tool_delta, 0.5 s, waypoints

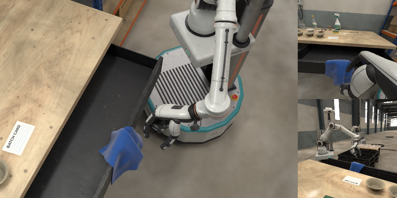R 102 1321 573, -30 86 -41, -81 0 59, 32, tips 21 29 177, 21 104 178, 9 62 105, -14 57 93, -30 55 85. Camera 2239, 5 87 49, 100 -6 0

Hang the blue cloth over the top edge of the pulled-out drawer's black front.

R506523398499498500504t500497500i499503500m500500500r500500500l501500500
